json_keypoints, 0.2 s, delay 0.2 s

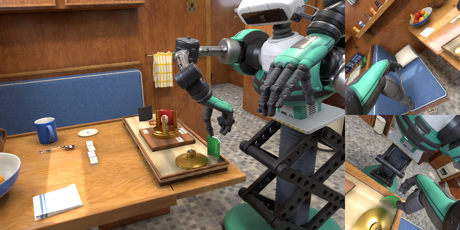R 393 83 122, 0 0 -100, -100 -2 0, 27, tips 15 26 125, 23 68 126, 7 68 125, -10 40 66, -22 39 59. L 410 400 300, 0 0 -100, -100 0 0, 96, tips 15 12 123, 21 -106 124, 4 -106 125, -13 -107 122, -28 -104 102. Base. Camera 807 832 471, -31 -89 -32, -94 35 -5
{"right": {"points": [393.0, 83.0, 242.2, 416.9, 83.2, 122.3, 369.9, 82.5, 122.2], "thumb": [14.7, 26.0, 124.6], "index": [23.5, 67.7, 125.6], "middle": [6.8, 68.1, 125.3], "ring": [-9.6, 40.3, 65.9], "little": [-21.7, 39.3, 59.2]}, "left": {"points": [410.0, 400.1, 420.5, 351.9, 400.1, 300.5, 467.9, 400.1, 300.5], "thumb": [15.1, 12.0, 123.1], "index": [21.1, -105.7, 124.2], "middle": [4.0, -106.2, 125.3], "ring": [-12.5, -106.9, 121.5], "little": [-28.1, -104.4, 102.2]}, "base": [0.0, 0.0, 0.000]}

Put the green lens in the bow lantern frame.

{"right": {"points": [393.5, 83.2, 220.4, 411.3, 83.3, 100.5, 376.5, 82.8, 100.4], "thumb": [14.7, 33.0, 124.6], "index": [23.5, 61.4, 125.6], "middle": [6.8, 63.1, 125.3], "ring": [-9.6, 40.3, 66.0], "little": [-21.5, 39.9, 59.2]}, "left": {"points": [409.9, 400.0, 420.5, 351.9, 399.9, 300.5, 467.9, 400.0, 300.5]}}
